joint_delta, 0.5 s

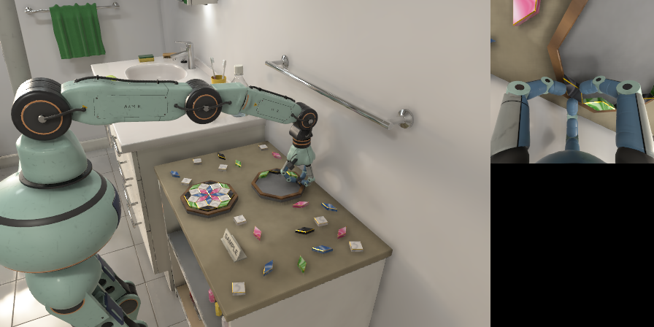R joints 2 86 23 0 64 -96, 709 -24 20, 4 0 -100, -7 100 -1, 22, tips 0 -19 132, 19 10 132, -15 9 132. Torso joints 319. Base. Camera 73 -918 732, 37 78 -51, 90 -43 -1

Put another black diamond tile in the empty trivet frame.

R499484521500493501508t500496500i503502500m495502500 B500500500
